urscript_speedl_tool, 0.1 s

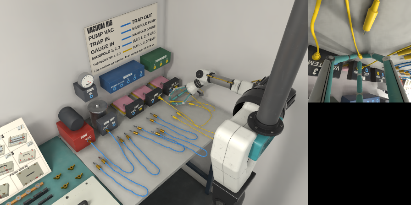R 114 1084 1314, -69 71 13, -44 -27 -86, 21, tips 0 -17 199, 14 8 199, -15 8 199. Base. Camera 1101, 0 64 77, 100 0 0

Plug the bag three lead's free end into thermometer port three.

speedl(in_tool([0.003, 0.006, 0.005, 0.00, 0.00, 0.00]), a=5)
rq_move(224)
set_thumb([0.000, 0.021, 0.000])
set_index([-0.036, -0.011, -0.008])
set_middle([0.024, -0.011, -0.001])
set_base([0.000, 0.000, 0.00])
